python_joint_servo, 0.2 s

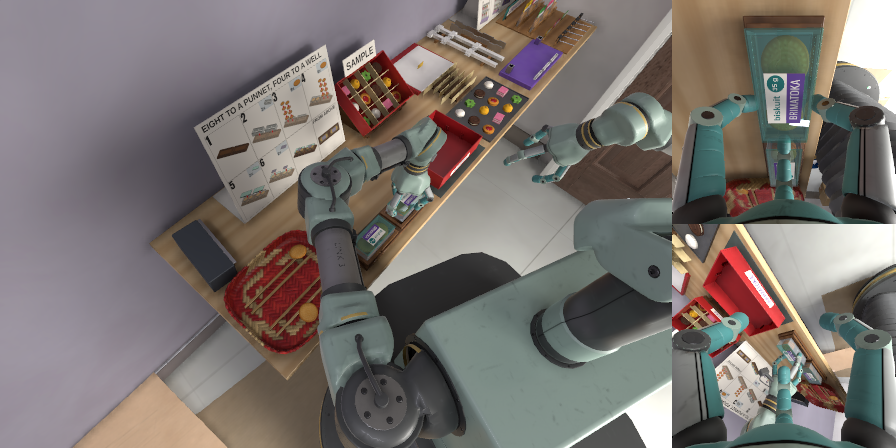R joints 105 94 -95 132 -118 85 54, 389 -401 203, 45 15 -88, -72 65 -25, 89, tips 0 -53 147, 45 26 147, -46 26 146. L joints 84 -8 -96 72 -125 101 -76, 472 -136 56, 0 0 -100, -57 -82 0, 61, tips 0 39 146, 33 -20 146, -33 -19 146. Torso joints 302. Base. Camera 31 299 873, 47 -25 -85, -41 -91 5
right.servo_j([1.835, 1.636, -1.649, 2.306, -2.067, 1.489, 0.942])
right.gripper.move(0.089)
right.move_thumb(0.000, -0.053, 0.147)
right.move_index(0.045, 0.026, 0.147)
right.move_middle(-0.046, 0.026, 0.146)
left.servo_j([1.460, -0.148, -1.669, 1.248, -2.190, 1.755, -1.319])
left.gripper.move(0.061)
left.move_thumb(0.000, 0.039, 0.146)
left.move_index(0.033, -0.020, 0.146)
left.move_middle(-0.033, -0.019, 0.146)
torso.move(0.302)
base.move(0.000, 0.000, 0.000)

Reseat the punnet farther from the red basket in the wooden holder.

right.gripper.move(0.090)
right.move_index(0.045, 0.027, 0.147)
right.move_middle(-0.046, 0.027, 0.147)
left.servo_j([1.473, -0.142, -1.668, 1.218, -2.174, 1.756, -1.356])
left.gripper.move(0.046)
left.move_thumb(0.000, 0.032, 0.145)
left.move_index(0.023, -0.013, 0.143)
left.move_middle(-0.023, -0.013, 0.144)
